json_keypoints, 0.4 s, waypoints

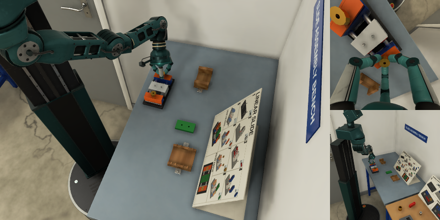R -7 464 74, 1 0 -100, -86 51 -1, 20, tips 0 -19 152, 15 9 151, -16 9 152. Base. Camera 792 78 1128, -49 23 -84, 51 86 -6
{"arm": {"points": [-8.5, 464.5, 194.1, 9.9, 454.4, 74.2, -24.5, 474.5, 73.9], "thumb": [0.0, -18.9, 151.8], "index": [15.1, 8.7, 150.9], "middle": [-15.9, 9.2, 151.9]}, "base": [0.0, 0.0, 0.000]}

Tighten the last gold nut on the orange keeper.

{"arm": {"points": [-6.2, 463.7, 194.0, 13.2, 460.2, 73.9, -26.5, 467.8, 74.1], "thumb": [0.0, -20.1, 151.7], "index": [16.1, 8.7, 150.9], "middle": [-16.9, 9.2, 151.9]}, "base": [-0.1, 0.0, 0.000]}
